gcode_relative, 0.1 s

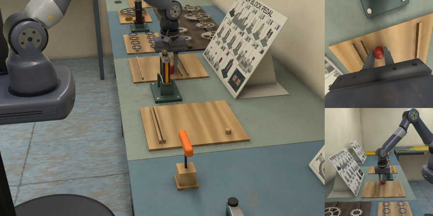R 524 169 877, 0 0 -100, -100 -1 0, 27. Base. Camera 295 -1205 1456, 13 87 -47, 99 -15 -2

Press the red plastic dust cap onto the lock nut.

G91 G1 X0.0 Y0.0 Z0.0 A0.0 B0.0 C0.0 S21.5
